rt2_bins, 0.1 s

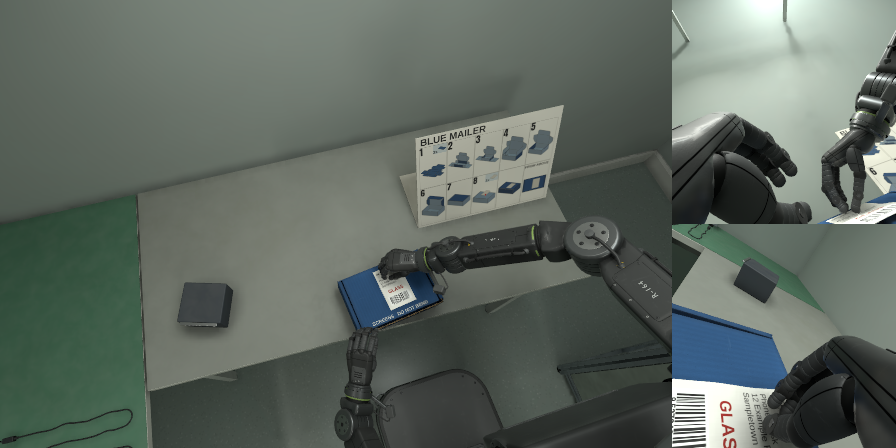R 494 110 892, -3 29 -96, 49 84 24, 4, tips 13 31 105, 18 48 105, 4 48 105, -11 49 103, -23 51 92. L 349 203 937, 72 -56 -41, -50 -2 -87, 22, tips 13 -22 105, 18 -57 106, 4 -56 106, -10 -57 102, -23 -58 91. Base. Camera 232 302 1947, 39 -9 -92, -29 -96 -3

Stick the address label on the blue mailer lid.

0 128 129 130 128 128 128 203 128 128 128 128 128 128 128 128 128 128 128 128 128 128 128 128 128 128 128 128 128 185 128 128 128 128 128 128 128 128 128 128 128 128 128 128 128 128 128 128
